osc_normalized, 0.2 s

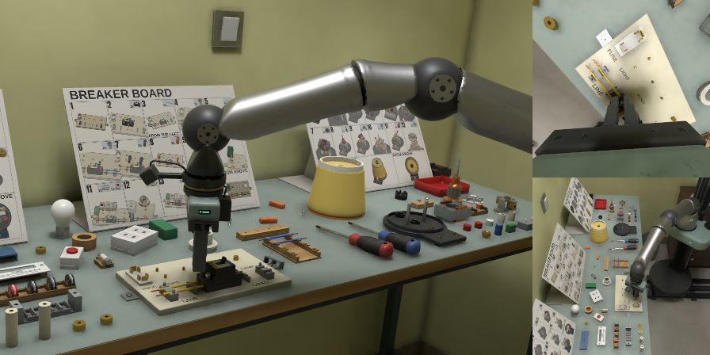R 750 84 56, 0 0 -100, 21 -98 0, 9. Camera 601 1122 500, 5 -96 -27, -99 -7 9

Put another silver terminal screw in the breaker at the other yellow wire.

[-0.002, -0.002, -0.006, 0.000, 0.000, 0.000, 0.70]
